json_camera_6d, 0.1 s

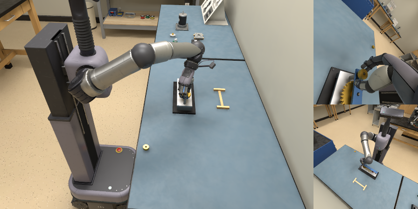R 134 -50 1066, 0 75 66, -53 56 -63, 30, tips 13 18 104, 20 61 105, 5 61 105, -9 34 55. Base. Camera 770, 0 -75 -66
{"arm": {"position": [0.134, -0.050, 1.066], "rotation": [0.847, 0.350, -0.401, -0.532, 0.564, -0.632], "gripper": 0.030, "thumb": [0.013, 0.018, 0.104], "index": [0.020, 0.061, 0.105], "middle": [0.005, 0.061, 0.105], "ring": [-0.009, 0.034, 0.055]}, "base": [0.000, 0.000, 0.000]}

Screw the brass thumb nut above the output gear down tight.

{"arm": {"position": [0.134, -0.050, 1.065], "rotation": [0.998, -0.041, 0.053, 0.067, 0.658, -0.750], "gripper": 0.030, "thumb": [0.012, 0.018, 0.104], "index": [0.020, 0.060, 0.105], "middle": [0.005, 0.061, 0.105], "ring": [-0.009, 0.034, 0.055]}, "base": [0.000, 0.000, 0.000]}
